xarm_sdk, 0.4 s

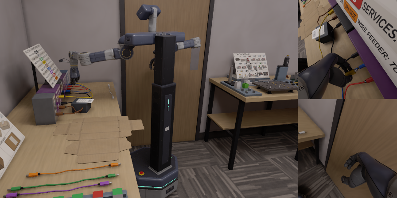R 378 -329 173, 2 21 -98, 100 -9 0, 29, tips 15 25 125, 23 69 126, 7 68 125, -10 40 66, -21 40 59. L 528 458 124, 41 -13 -90, 83 -37 43, 10, tips 14 -32 124, 24 -56 125, 6 -58 125, -10 -43 56, -22 -42 51. Base. Camera -1274 1182 667, 70 -62 -35, -66 -75 2
right.set_servo_cartesian([378.2, -328.8, 172.6, 180.0, -12.0, 84.8])
right.set_gripper_position(255)
right.move_thumb(15.2, 24.8, 124.6)
right.move_index(23.4, 68.8, 125.8)
right.move_middle(6.7, 68.4, 125.4)
right.move_ring(-9.8, 40.3, 66.1)
right.move_little(-21.2, 39.6, 59.1)
left.set_servo_cartesian([527.9, 458.2, 124.1, 154.7, -2.7, 67.4])
left.set_gripper_position(91)
left.move_thumb(14.3, -31.7, 124.2)
left.move_index(24.0, -56.1, 125.2)
left.move_middle(5.9, -58.0, 125.0)
left.move_ring(-10.0, -42.9, 55.9)
left.move_little(-21.9, -41.6, 50.7)
base.move(0.0, 0.0, 0.0)

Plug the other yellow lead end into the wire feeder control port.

right.set_servo_cartesian([378.1, -329.1, 172.5, 180.1, -12.0, 84.6])
right.set_gripper_position(253)
right.move_thumb(15.4, 24.8, 124.6)
right.move_index(23.4, 68.0, 125.8)
right.move_middle(6.7, 67.6, 125.4)
right.move_ring(-9.9, 40.1, 65.4)
right.move_little(-21.6, 39.6, 58.4)
left.set_servo_cartesian([535.2, 470.4, 123.2, 154.6, -3.1, 67.7])
left.set_gripper_position(0)
left.move_thumb(15.9, -52.6, 116.6)
left.move_index(21.5, -47.1, 122.3)
left.move_middle(5.5, -49.1, 120.9)
left.move_ring(-10.1, -43.2, 55.8)
left.move_little(-21.2, -40.8, 51.4)
